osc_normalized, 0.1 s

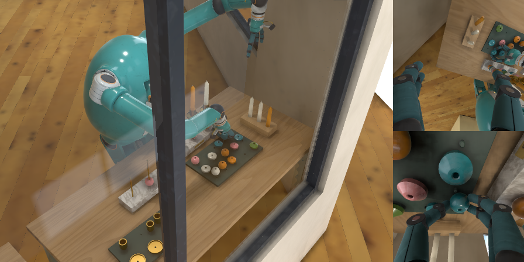R 427 112 38, 5 42 -90, -99 12 0, 29, tips 0 -22 145, 12 25 147, -12 23 147. L 445 367 394, 0 0 -100, 0 -100 0, 126, tips 0 75 145, 12 -74 147, -12 -74 147. Base. Camera 963 -1331 1432, -32 67 -67, 90 44 1

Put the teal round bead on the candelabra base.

[0.000, 0.000, 0.000, 0.000, 0.000, 0.000, 0.78, 0.000, 0.000, 0.000, 0.000, 0.000, 0.000, 0.000, 0.000, 0.000, 0.000, 0.000, 0.000, 0.000, 0.000, 0.000, -1.00, 0.000, 0.000, 0.000, 0.000, 0.000, 0.000, 0.000, 0.000, 0.000, 0.000, 0.000, 0.000]
